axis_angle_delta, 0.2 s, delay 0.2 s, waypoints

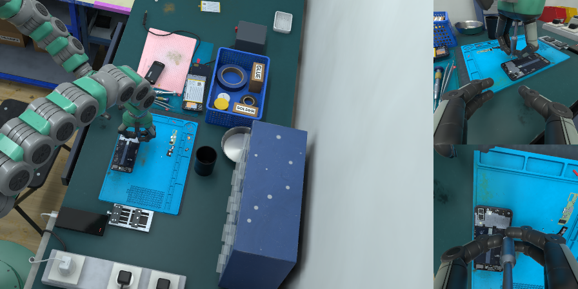R 664 164 40, -1 0 -100, 96 -26 -1, 3, tips 0 -11 129, 12 7 130, -12 10 131. L 611 279 51, 47 -72 -52, -84 -54 0, 40, tips 0 29 145, 12 -28 146, -12 -28 147. Camera 455 -762 1531, 26 48 -84, 95 -29 13

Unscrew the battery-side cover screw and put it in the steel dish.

right position: 0.1 -0.4 -0.3; rotation: 0.01 0.02 1.00 37.7; gripper: 0.0; thumb: 0.0 0.3 -0.1; index: 0.0 -0.1 -0.1; middle: 0.0 -0.2 -0.1
left position: 0.0 0.0 0.0; gripper: 3.9; thumb: 0.0 0.0 0.0; index: 0.0 0.0 0.0; middle: 0.0 0.0 0.0
